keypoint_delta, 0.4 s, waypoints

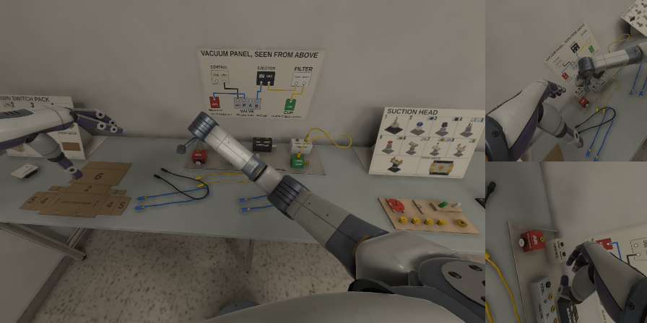R -122 466 563, 33 89 30, -56 -7 82, 12, tips 17 28 106, 17 66 107, 6 44 74, -10 40 66, -22 39 59. L -309 239 266, 16 94 31, -42 35 -84, 96, tips 15 12 123, 21 -106 124, 4 -106 125, -13 -107 122, -28 -104 102. Base. Head -13 46. Camera 616, 0 72 70, 100 0 0

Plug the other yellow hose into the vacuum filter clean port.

R510538492412523426412526436t500500500i499500500m500500500r500500500l500500500 L500500500 E500500
